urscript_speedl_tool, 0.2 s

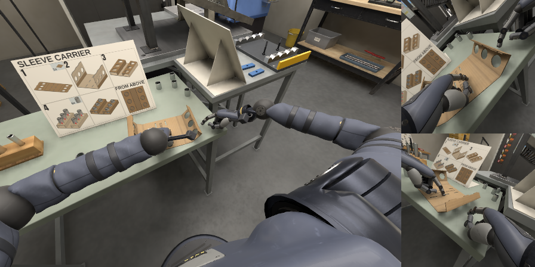R 62 528 448, -38 91 -16, -71 -17 68, 0, tips 33 78 95, 29 110 121, 6 41 64, -10 37 59, -22 37 54. L -129 527 362, 1 100 3, 22 3 -98, 0, tips 33 -78 94, 30 -114 120, 5 -40 64, -10 -38 59, -22 -37 55. Base. Camera 533, 0 77 64, 100 0 0

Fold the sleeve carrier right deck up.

speedl(in_tool([0.000, 0.000, 0.000, 0.00, 0.00, 0.00]), a=5) # right
rq_move(255) # right
set_thumb([0.000, 0.000, 0.000]) # right
set_index([0.000, 0.000, 0.000]) # right
set_middle([0.000, 0.000, 0.000]) # right
set_ring([0.000, 0.000, 0.000]) # right
set_little([0.000, 0.000, 0.000]) # right
speedl(in_tool([0.000, 0.000, 0.000, 0.00, 0.00, 0.00]), a=5) # left
rq_move(255) # left
set_thumb([0.000, 0.000, 0.000]) # left
set_index([0.000, 0.005, 0.001]) # left
set_middle([0.000, 0.000, 0.000]) # left
set_ring([0.000, 0.000, 0.000]) # left
set_little([0.000, 0.000, 0.000]) # left
set_base([0.000, 0.000, 0.00])
